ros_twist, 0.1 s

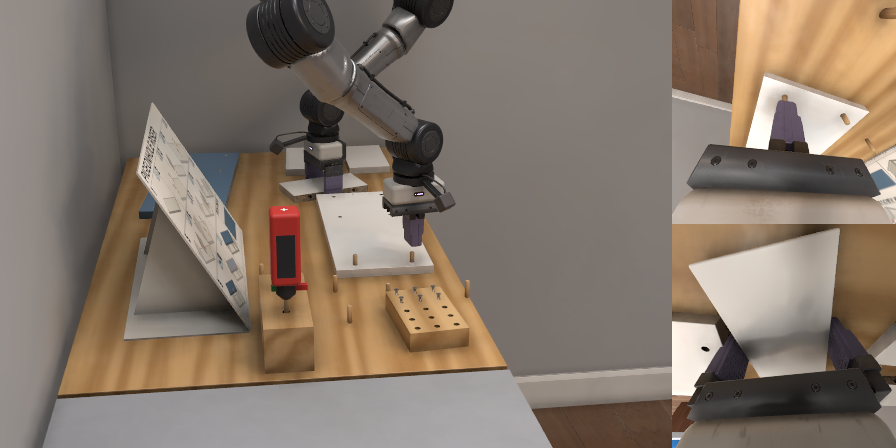R 204 -76 793, 0 0 -100, 89 -45 0, 94. L -196 150 843, 0 0 -100, 56 83 0, 0. Base. Camera -1131 1452 1477, 61 -71 -36, -76 -65 -1

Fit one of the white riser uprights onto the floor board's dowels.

right_twist: {linear: {x: 0.000, y: 0.000, z: 0.000}, angular: {x: 0.00, y: 0.00, z: 0.00}}
right_gripper: {position: 0.083}
left_twist: {linear: {x: 0.000, y: 0.000, z: 0.000}, angular: {x: 0.00, y: 0.00, z: 0.00}}
left_gripper: {position: 0.000}
cmd_vel: {linear: {x: 0.000, y: 0.000}, angular: {z: 0.00}}
